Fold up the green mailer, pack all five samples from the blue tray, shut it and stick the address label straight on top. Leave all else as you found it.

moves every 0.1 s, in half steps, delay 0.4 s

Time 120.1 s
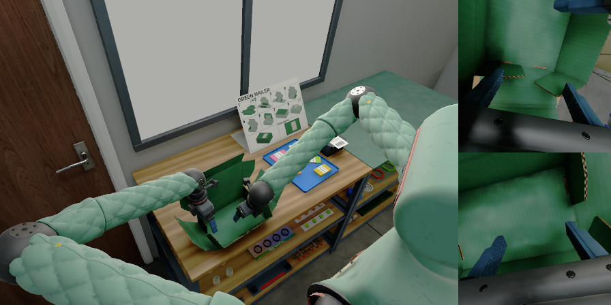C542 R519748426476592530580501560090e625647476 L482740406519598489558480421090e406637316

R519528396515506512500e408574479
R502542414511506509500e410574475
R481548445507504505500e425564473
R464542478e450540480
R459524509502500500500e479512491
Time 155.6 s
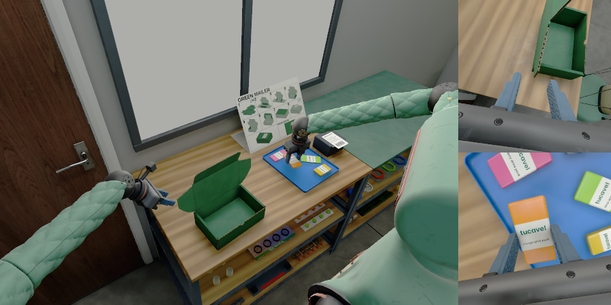C542 R576742500495599510592500540049e690637463 L450709410551577539563498423040e398636267

hold
R502496496
R502496496
hold
hold
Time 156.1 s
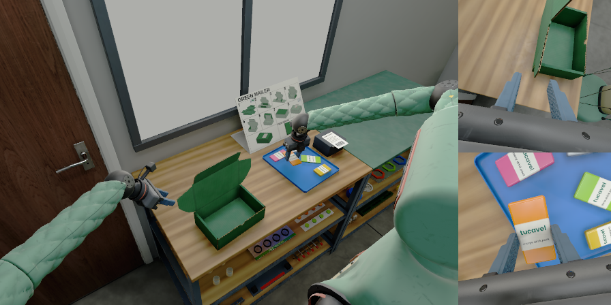C542 R576740500495599510591500540049e691635463 L450709410551577539563498423040e398636267

hold
R471480456500496500500
R442462414500490500500e457484519
R430460397500488500500e445480523
R426468394500488500500e432490526
R425480392500488500500e420496528
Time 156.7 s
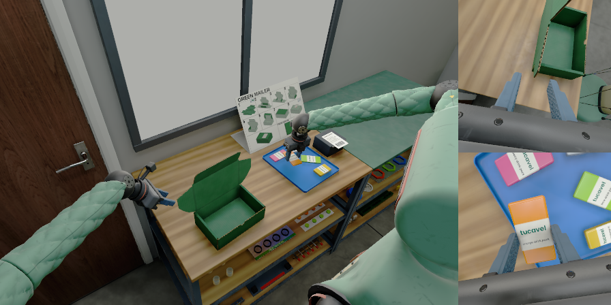C542 R576740500495599510591500540049e691635463 L450709410551577539563498423040e398636267

R423484392498488500500e412498530
R418486395498488500500e400496530
R415490401500488500500e388498529
R409494406500490500500e378498527
R408500410500490502500e377506521
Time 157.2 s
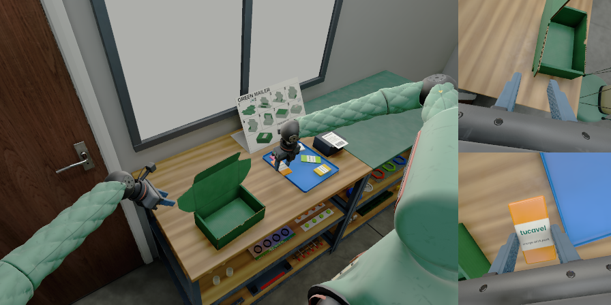C542 R558732473494599510587500550049e678631468 L449709410551577539563498423040e398637267

R406502416500490502500e371510514
R405504420500490500500e368514508
R419524434500492500500e383522504
R442556449498494502500e405544499
R471578474e442554499 Le500500518
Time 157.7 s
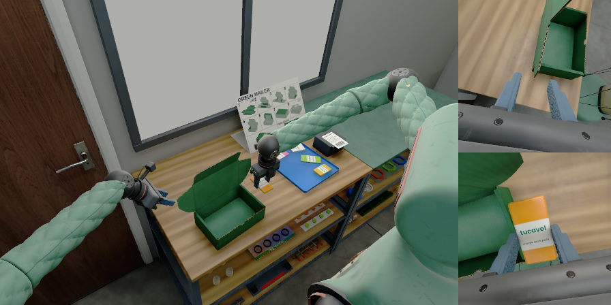C542 R533731447494599509581500558049e649630475 L449709410551577539563498423040e398636267

R495596491e462566497
R500584502
R500578498
R498550498502500500500
R502530496
